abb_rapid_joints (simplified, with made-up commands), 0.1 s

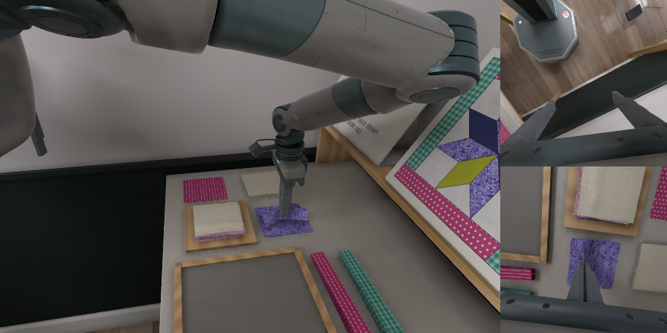R joints 62 64 -100 103 -113 59 -62, 478 -426 54, 0 0 -100, 95 31 0, 2. L joints 26 43 -34 128 56 -115 55, 443 276 194, 0 0 -100, 0 100 0, 128. Torso joints 854. Base. Camera -222 -438 598, 85 13 -51, 15 -99 1
T_ROB_R: MoveAbsJ [61.6,63.7,-100.5,102.7,-113.0,58.5,-61.5], v10, fine, tool0;
T_ROB_R: g_MoveTo 2.4;
T_ROB_L: MoveAbsJ [25.9,42.6,-33.8,128.0,55.9,-115.2,54.8], v10, fine, tool0;
T_ROB_L: g_MoveTo 128.0;
Set_torso [853.8];
Set_base [0.0,0.0,0.0];

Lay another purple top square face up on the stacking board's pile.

T_ROB_R: MoveAbsJ [65.6,65.7,-98.6,106.5,-109.9,63.9,-62.0], v200, fine, tool0;
T_ROB_R: g_MoveTo 5.4;
